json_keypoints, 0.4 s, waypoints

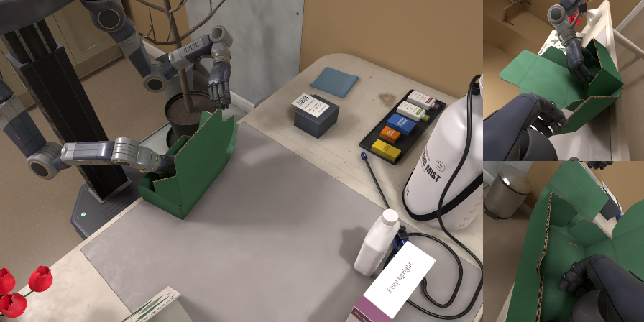R 496 63 768, 17 -3 -99, 20 98 0, 44, tips 15 16 125, 21 73 124, 4 78 125, -13 78 121, -28 80 109. L 425 351 865, 48 -16 -86, -37 86 -37, 42, tips 15 -19 124, 21 -75 125, 4 -76 125, -12 -76 122, -28 -78 109. Base. Camera 1181 -283 1719, -47 44 -76, 73 68 -6
{"right": {"points": [476.2, 66.8, 886.3, 489.6, 31.5, 768.0, 502.4, 94.0, 768.0], "thumb": [15.2, 16.3, 124.6], "index": [21.0, 72.7, 124.4], "middle": [3.7, 77.5, 125.2], "ring": [-12.5, 78.0, 121.5], "little": [-27.7, 79.9, 109.1]}, "left": {"points": [367.0, 370.6, 967.9, 413.5, 377.5, 853.2, 436.1, 324.6, 875.9], "thumb": [14.6, -18.6, 123.9], "index": [20.9, -75.3, 125.2], "middle": [4.0, -75.6, 124.8], "ring": [-12.5, -76.0, 121.6], "little": [-27.6, -78.1, 108.9]}, "base": [0.0, 0.0, 0.000]}

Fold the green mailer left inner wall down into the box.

{"right": {"points": [475.1, 65.4, 872.2, 486.4, 24.8, 754.4, 500.3, 94.5, 753.1], "thumb": [15.8, 13.1, 125.0], "index": [21.9, 80.9, 125.9], "middle": [3.7, 77.6, 125.1], "ring": [-12.6, 77.9, 121.5], "little": [-27.9, 79.9, 109.0]}, "left": {"points": [350.8, 340.2, 966.6, 411.5, 341.5, 858.6, 424.1, 285.6, 882.9], "thumb": [14.7, -18.3, 123.9], "index": [20.9, -75.5, 125.2], "middle": [4.0, -75.8, 124.6], "ring": [-12.4, -76.2, 121.6], "little": [-27.6, -78.4, 108.9]}, "base": [0.1, 0.1, 0.000]}
